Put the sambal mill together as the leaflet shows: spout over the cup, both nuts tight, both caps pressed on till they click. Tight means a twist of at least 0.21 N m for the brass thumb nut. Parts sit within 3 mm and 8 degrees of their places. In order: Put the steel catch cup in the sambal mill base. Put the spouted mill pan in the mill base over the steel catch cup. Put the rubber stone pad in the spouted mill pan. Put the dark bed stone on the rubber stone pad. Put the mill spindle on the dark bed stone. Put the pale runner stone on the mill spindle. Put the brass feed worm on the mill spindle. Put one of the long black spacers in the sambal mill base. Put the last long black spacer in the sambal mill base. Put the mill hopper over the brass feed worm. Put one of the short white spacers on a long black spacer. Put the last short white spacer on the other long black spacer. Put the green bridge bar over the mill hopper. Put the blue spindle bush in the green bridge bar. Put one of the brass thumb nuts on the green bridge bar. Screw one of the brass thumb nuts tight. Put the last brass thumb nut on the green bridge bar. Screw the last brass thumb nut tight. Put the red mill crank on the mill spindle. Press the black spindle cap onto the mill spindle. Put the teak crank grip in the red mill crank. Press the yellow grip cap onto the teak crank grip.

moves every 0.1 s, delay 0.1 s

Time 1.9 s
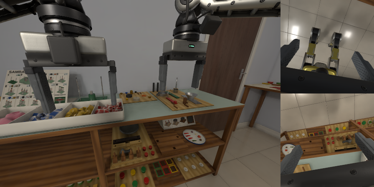C518 R531519322500600500405500470110e585482279 L470522296500600500595500530110e414500265

hold
R500499500 L500499500
R500495500e500495500 L500495500e500495500
R500490500e500490500 L500490500e500490500
R500486500e500485500 L500486500e500485500
R500482500e500482500 L500482500e500482500
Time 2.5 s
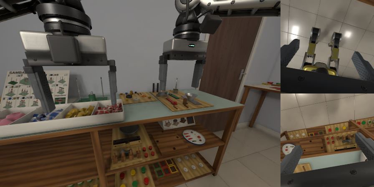C518 R531518322500600500405500470110e585482279 L470522296500600500595500530110e414500265

R500478500e499480500 L500478500e501479500
R500476500e499479500 L500476500e502478500
R500477500e499479500 L500477500e501479500
R500478500e499479500 L500478500e501479500
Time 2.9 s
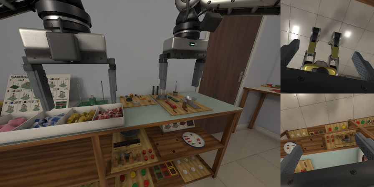C518 R531517322500600500405500470110e585482279 L470521296500600500595500531110e414500265

R500479500e500479500 L500479500e500479500
R500479500e500479500 L500479500e500479500
R500480500e500479500 L500480500e500479500
R500481500e500480500 L500481500e499480500
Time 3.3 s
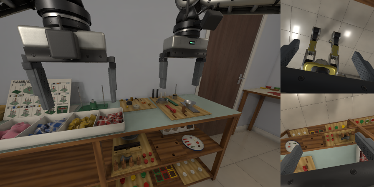C518 R531517322500600500405500470110e585482279 L470520296500600500595500530110e415499265

R500480500e500480500 L500480500e500480500
R500480500e500480500 L500480500e500480500
R500480500e500480500 L500480500e500480500
R500481500e500480500 L500481500e500480500
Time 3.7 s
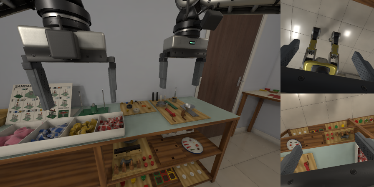C518 R531517322500600500405500470110e585482279 L470520296500600500595500530110e415499265

R500480500e500480500 L500480500e500480500
R500481500e500480500 L500481500e500480500
R500481500e500480500 L500480500e500480500
R500480500e500480500 L500480500e500480500
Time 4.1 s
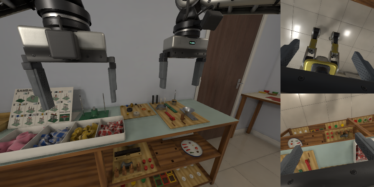C518 R531517322500600500405500470110e585482279 L470520296500600500595500530110e415499265

R500480500e500480500 L500480500e500480500
R500480500e500480500 L500480500e500480500
R500480500e500480500 L500480500e500480500
R500480500e500480500 L500480500e500480500
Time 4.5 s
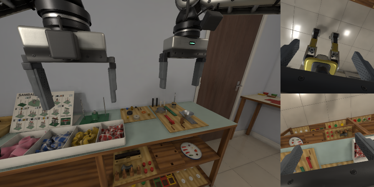C518 R531517322500600500405500470110e585482279 L470520296500600500595500531110e415499265

R500481500e500480500 L500481500e500481500
R500481500e500481500 L500481500e500481500
R500483500e501482501 L500483500e499482500
R500487500e502482501 L500487500e498483501
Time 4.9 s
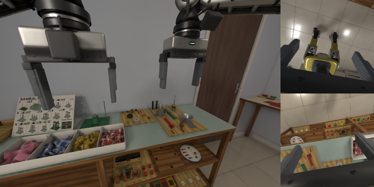C518 R531517322500600500405500470110e585482279 L470520296500600500595500530110e415499265

R500492500e502487500 L500492500e498489501
R500496500
hold
hold
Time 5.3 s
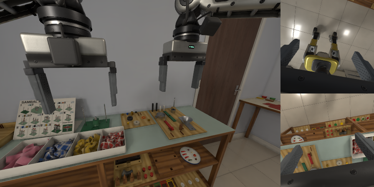C518 R531519322500600500405500470110e585482279 L470522296500600500595500531110e414500265

hold
L500499500
hold
B501500503
B503500509
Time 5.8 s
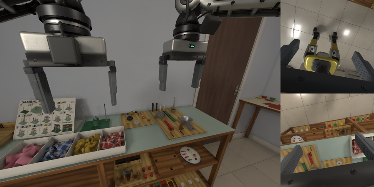C518 R531519322500600500405500470110e585482279 L470522296500600500595500530110e414500265

B505500515
B507500522
B508500528
B510500534
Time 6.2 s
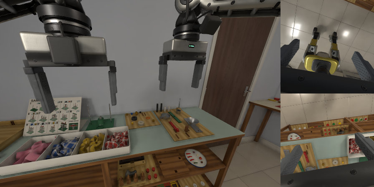C518 R531519322500600500405500470110e586482278 L470522296500600500595500531110e415500266

R499500500 B513501540
L499500500 B515501546
B516501552
B517501557
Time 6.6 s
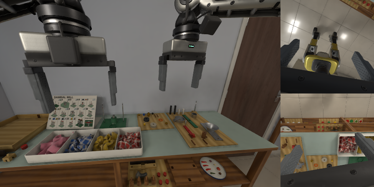C518 R530519322500600500405500470110e587482276 L470522296500600500595500531110e415500266

B518501561
B520501565
R499500501 B522501569
B523501573
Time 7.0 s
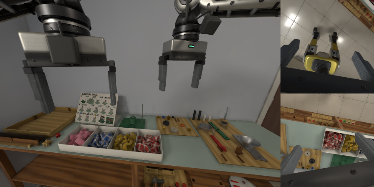C518 R530519322500600500405500470110e587482276 L470522296500600500595500531110e415500267

L499500500 B523502576
B524502578
B524502580
B525502582
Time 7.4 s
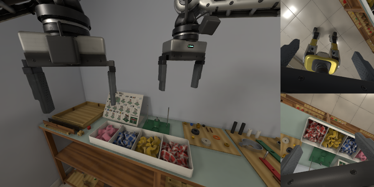C518 R530519322500600500405500470110e587482275 L470522296500600500595500531110e416500267

B525502582
B525502583
B525502583
B526502582
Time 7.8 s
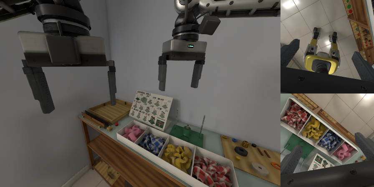C518 R530519322500600500405500470110e587482275 L470522296500600500595500531110e416500267

B525502580
B524502579
B523501577
B523501574
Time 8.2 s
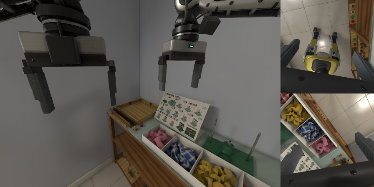C518 R530519322500600500405500470110e587482275 L470522296500600500595500531110e415500267

B522501571
B521502567
B519501563
B518501559
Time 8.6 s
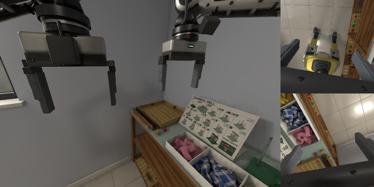C518 R530519322500600500405500470110e587482276 L470522296500600500595500531110e415500266

B517501554
B515501548
B513500543
R501499499 B511500537
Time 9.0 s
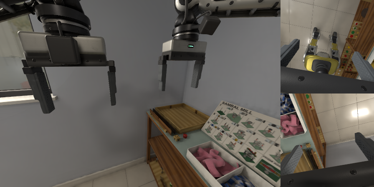C518 R530519322500600500405500470110e586482277 L470522296500600500595500531110e415500266

B509500531
L501500500 B508500525
B506500518
R501500499 L501500501 B504500511
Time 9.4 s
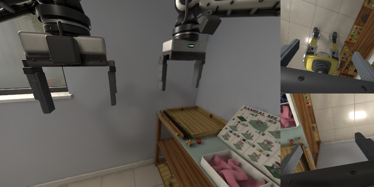C518 R530518322500600500405500470110e586482278 L470522296500600500595500530110e414500265

B501500505
R501500499 B498500501
B494500500
B490500499
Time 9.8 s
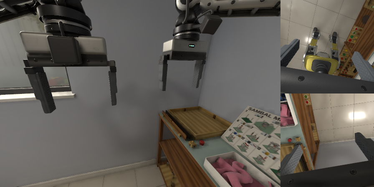C518 R531518322500600500405500470110e585482279 L470522296500600500595500530110e414500266

B485500499
B480500499
B475500499
B471500498
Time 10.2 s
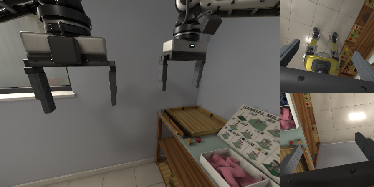C518 R531519322500600500405500470110e585482280 L470522296500600500595500530110e414500266

B466500498
B462500497
B458501497
B455501497
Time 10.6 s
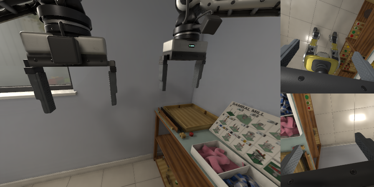C518 R531519322500600500405500470110e584482281 L470522296500600500595500530110e413500267

B451500497
B448500496
B444500496
B441500496
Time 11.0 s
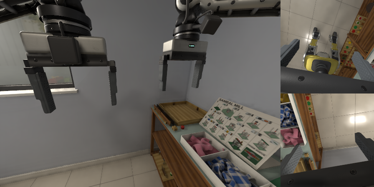C518 R531519322500600500405500470110e584482282 L470522296500600500595500530110e413500268

B439500496
B436500496
B434500496
B432500496
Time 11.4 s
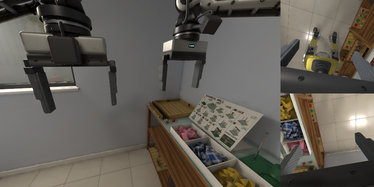C518 R531519322500600500405500470110e584482282 L470522296500600500595500531110e413500269

B430501495
B429501495
B428500495
B427500495
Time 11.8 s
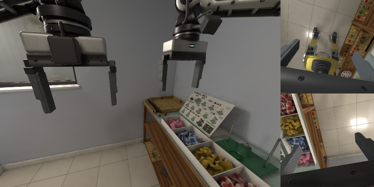C518 R531518322500600500405500470110e584482283 L470522296500600500595500531110e413500269

B427500495
R500500500 B427500495
B427501495
B427501495
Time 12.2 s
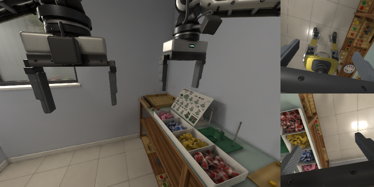C518 R531519322500600500405500470110e584482283 L470522296500600500595500530110e413500269

B428500495
B430500496
B431500496
B433500495
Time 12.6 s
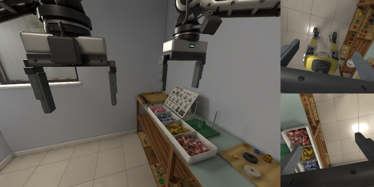C518 R531519322500600500405500470110e584482283 L470522296500600500595500531110e413500269

B435500495
B437501496
B439501496
B442500496
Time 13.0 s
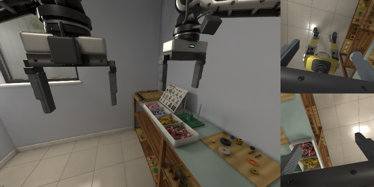C518 R531519322500600500405500470110e584482282 L470522296500600500595500531110e413500269

B445500497
B449500497
B453500497
B456500497
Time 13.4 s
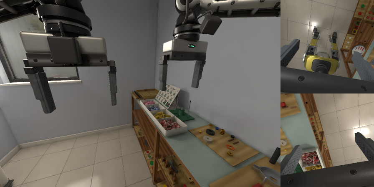C518 R531518322500600500405500470110e584482282 L470522296500600500595500531110e413500268

B460500497
L500500500 B464500497
B468500498
B472500498
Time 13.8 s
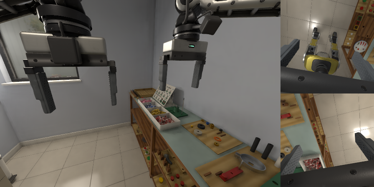C518 R531518322500600500405500470110e585482281 L470522296500600500595500530110e413500267

B477500499
B482500499
B487500499
B491500499
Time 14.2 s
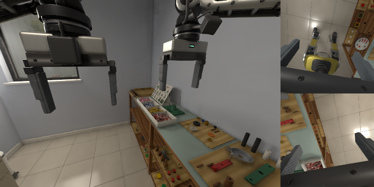C518 R531518322500600500405500470110e585482280 L470522296500600500595500531110e414500266

hold
hold
hold
hold
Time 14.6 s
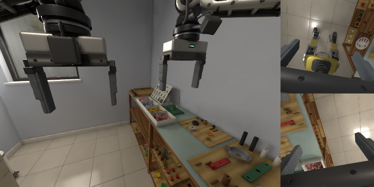C518 R531519322500600500405500470110e585482279 L470522296500600500595500531110e414500265

hold
hold
hold
R502500501500502500500
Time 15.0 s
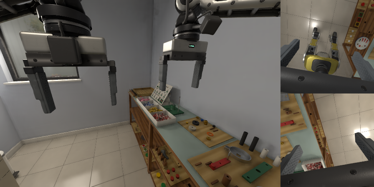C518 R531519322500600500405500470110e585482279 L470522296500600500595500531110e414500265

R505499501501505501500
R507498502501507501500
R510498503501510502500
R512498503502513502500
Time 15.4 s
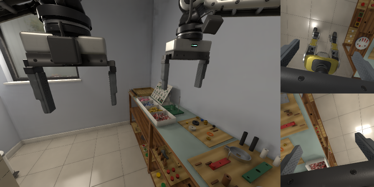C518 R533518323499600501403499478110e587482278 L470522296500600500595500531110e414500265

R515497503503515503500
R518497504502517504500
R520497504502520504500
R522498504502522505500
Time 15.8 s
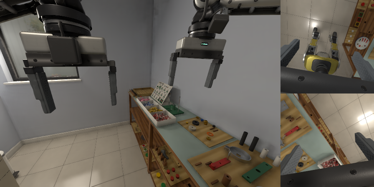C518 R540517325494600505400494502110e592484275 L470522296500600500595500530110e414500265

R524499504502524506500
R525500504501526507500
R526501504500528508500
R527503504500529509500
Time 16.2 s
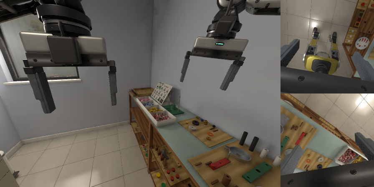C518 R551516327487599511410484540110e600488269 L470522296500600500595500531110e414500265

R527505503499530510500
R526507503498531512500
R525509503497532513500
R523512503495532513500
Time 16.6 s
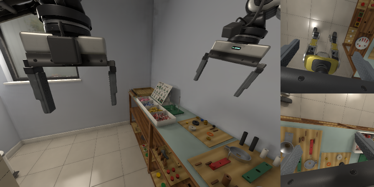C518 R563519328477596517442472576110e609495264 L470522296500600500595500530110e414500265

R520514503493532514500e519527494
R517516504492532515500e519530496
R513518505491532516500e516529497
R508519506489531517500e514530499
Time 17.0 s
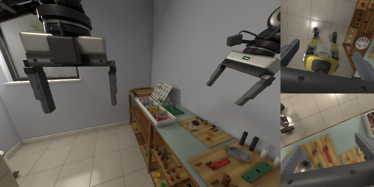C518 R571526330465591521492474596110e618507261 L470522296500600500595500530110e414500265

R503521506488529517500e512532503
R498521507486528517500e509531507
R492521508484527516500e507532509
R486520509484525516500e504530513
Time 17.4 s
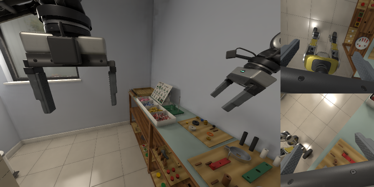C518 R572535333451584522539499592110e623521262 L470522296500600500595500531110e414500265

R480518509483524516500e502530515
R476517508481522515500e500528517
R472516507480520513500e496525521
R469515506480519510500e493522524
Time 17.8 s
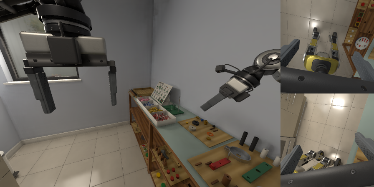C518 R562543337440577519564534569110e624534269 L470522296500600500595500531110e414500265

R467514504479518508500e491518525 Le500500500
R467514502478517505500e490513526
R469514500478516501500e488510527
R472517499478516497500e486506526
